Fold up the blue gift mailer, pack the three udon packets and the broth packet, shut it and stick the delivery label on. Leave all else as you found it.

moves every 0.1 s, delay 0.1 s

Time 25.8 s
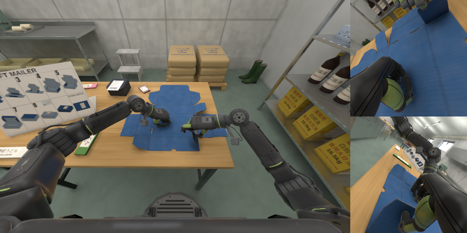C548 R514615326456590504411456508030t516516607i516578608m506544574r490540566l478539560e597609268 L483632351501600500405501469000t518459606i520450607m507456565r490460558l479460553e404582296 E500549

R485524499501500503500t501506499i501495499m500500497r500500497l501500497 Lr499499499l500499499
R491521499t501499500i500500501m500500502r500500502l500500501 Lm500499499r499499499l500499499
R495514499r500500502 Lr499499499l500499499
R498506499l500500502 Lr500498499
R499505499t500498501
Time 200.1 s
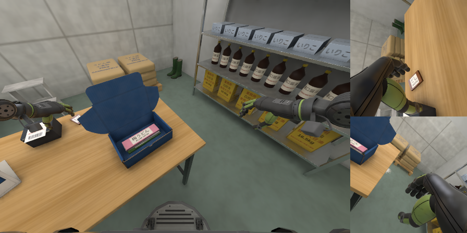C545 R570580326486597521444475579046t515516625i521577626m504577625r488578621l472580609e634545236 L362601349463591518456500410081t515501624i521405626m504405625r488405622l472404607e367555245 E500546

L478530548
L482528540
L487522530
L493511516
hold
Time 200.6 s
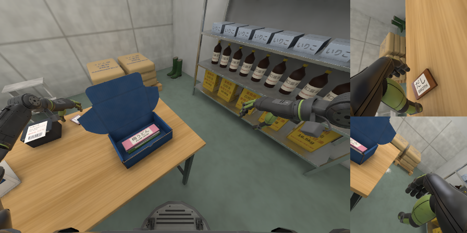C545 R570581326486597521444475579046t515516625i521577626m504577625r488578621l472580609e634545235 L351617372464591518456500410081t515501624i521405626m504405625r488405622l472404607e379574272 E500546

hold
hold
hold
hold
L500498500
L499497499
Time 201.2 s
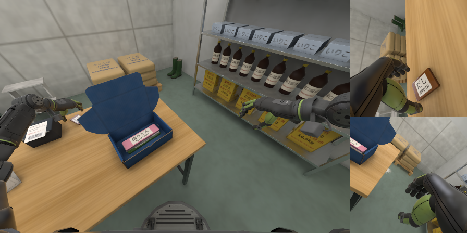C545 R570581326486597521444475579046t515516625i521577626m504577625r488578621l472580609e634545235 L350617373462591518456500410081t515501624i521405626m504405625r488405622l472404607e380574273 E500546

hold
hold
hold
L496507503498502499500
L492517506495503497500t500499500i500499500r500501500
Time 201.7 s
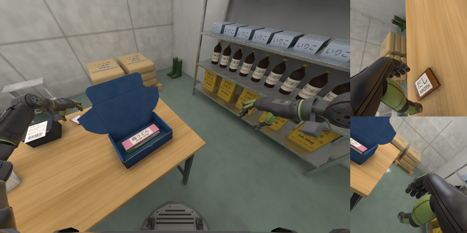C545 R570581326486597521444475579046t515516625i521577626m504577625r488578621l472580609e634545235 L349617373462591518456500410081t515501624i521405626m504405625r488405622l472404607e380574274 E500546

L495522506496502496500t500500499i500501500m500501500
L497522504497501497500t500499500i500499500l500501500
L498518501t500501500i500501499
L500512500499500499500
L500507498i500501500
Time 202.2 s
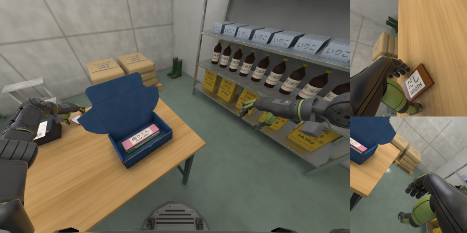C545 R570581326486597521444475579046t515516625i521577626m504577625r488578621l472580609e634545235 L347628376468594514453498412080t515500624i521405625m504406625r488406622l472405607e388573286 E500546

L500506498499500500500
Lt500499500i501502501
hold
Lr500503500l500502501
L499503498t500492501i501505501m500503500
L499500498t501482501i501510501m500505500r500506500l500504502
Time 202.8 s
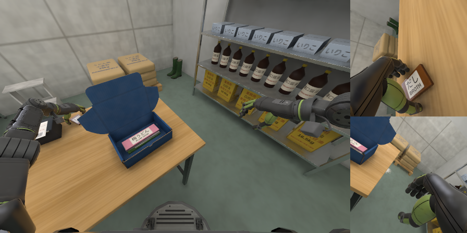C545 R570581326486597521444475579046t515516625i521577626m504577625r488578621l472580609e634545236 L347628376470594515453499412079t515500624i520406625m504406625r488406621l472405607e389572288 E500546

Lt501469498i501517501m500509500l500504502
Lt503457491i500526499m500513499r500504500l500504501
Lt503462487i500528496m500516498r500508500l500509501
Lt503465486i500532494m500517497r500511500l500511500
Li500533494m501516498r500510500l500509500
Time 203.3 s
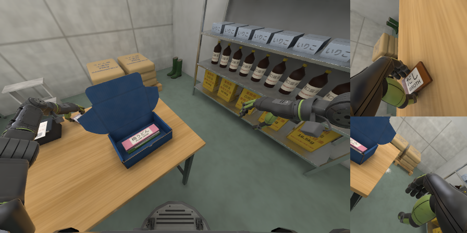C545 R570581326486597521444475579046t515516625i521577626m504577625r488578621l472580609e634545235 L347628376469594515453498412047t516476624i520413626m504416625r488414622l472413609e389572287 E500546

L498503497t505469487i500529494m501515498r500507500l500506500
Lt506468486
Lm500514497
Lt506468487
L498500497501500499500t505478492i499519496m500509498r500498500l500497500
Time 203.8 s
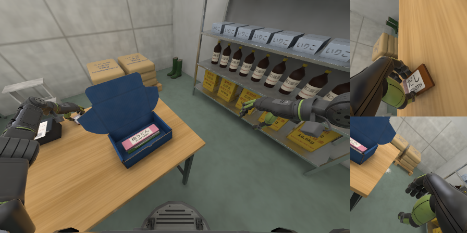C545 R570581326485597521444475579046t515516625i521577626m504577625r488578621l472580609e634545235 L347627376469594514453497412040t513474623i522419626m505420625r488425622l472423609e389572288 E500546

L498497497503500498500t503496499i499509499m500505500r500496500l500496500
L498497497504500497500t502522501i499490500m499488501r500484500l500485499
L499497497505500497500t502527501i499485500m499483501r500483500l501486498
Lt502529500i499483500m500483500r500486500
Lt503520497i500493499m500494499l500495498
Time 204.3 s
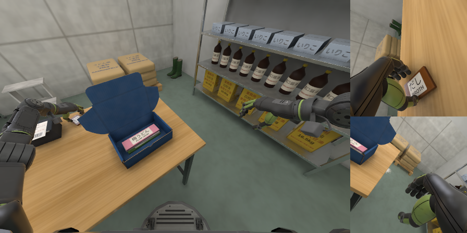C545 R570581326486597521444475579046t515516625i521577626m504577625r488578621l472580609e634545235 L347626375472594519453503412063t514490625i521412626m504411626r488411622l472410609e387574284 E500546

Lt502512498i500500499r500498500
Lt501506498i500502500m500501500l500499500
L500499499501500500500t501501499m500501500
Lt500498500l500499500
Lt500496501l500499500
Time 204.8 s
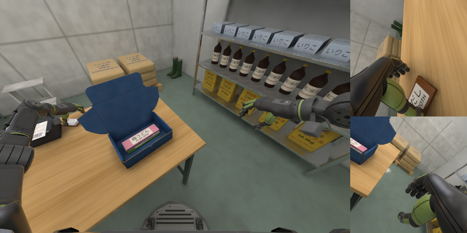C545 R570581326486597521444475579046t515516625i521577626m504577625r488578621l472580609e634545235 L347627375472594520453505412090t516510622i521406625m504405625r488406622l473405607e386574283 E500546

L501498500t500494501
L501493500t500493501
L500489499500498499500t500495501r500501500l500501500
L495489493498487496500t500492501i500503500m500502500
L491493487497476492500t500488501i500506500m500504500r500502500l500501501
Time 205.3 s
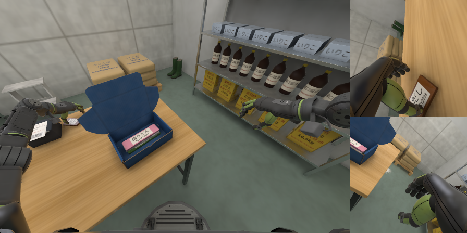C545 R570581326486597521444475579046t515516625i521577626m504577625r488578621l472580609e634545235 L347624375472594520454505411082t516503624i521406625m504406625r488406622l473405607e386574282 E500546

L490495486497473491500t499497500i501500500m500501500
L492496488497477492500t499501500i500499500m500501500l500502501
L495497493498486496500l500501500
hold
Ll500499500
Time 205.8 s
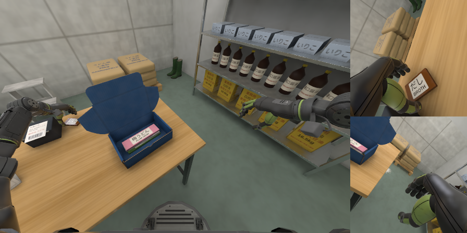C545 R570581326486597521444475579046t515516625i521577626m504577625r488578621l472580609e635545235 L343622369479598505492503400074t515497624i521408625m504408625r488407622l473407608e381574276 E500546

Ll500501501
L501500499t500501500m500499500l500501500
L501507499l500499500
L500514499
L500517500
